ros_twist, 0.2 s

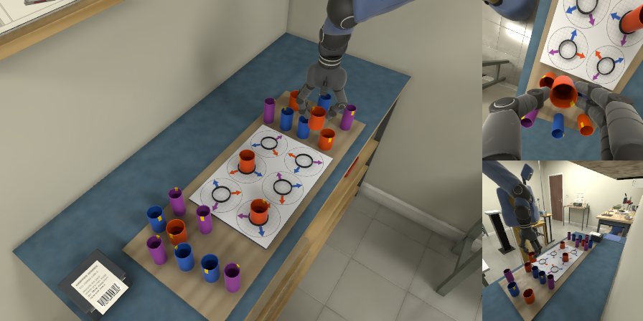R 236 -891 164, -1 -1 -100, 90 -43 0, 41, tips 0 -32 176, 15 31 178, -15 32 178. Camera 583 -109 887, -9 -65 -76, -99 13 0

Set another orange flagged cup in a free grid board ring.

twist: {linear: {x: 0.108, y: 0.183, z: -0.078}, angular: {x: -0.12, y: 0.03, z: 0.64}}
gripper: {position: 0.026}
thumb: {thumb_x: 0.000, thumb_y: 0.000, thumb_z: 0.000}
index: {index_x: 0.000, index_y: 0.000, index_z: 0.000}
middle: {middle_x: 0.000, middle_y: 0.000, middle_z: 0.000}
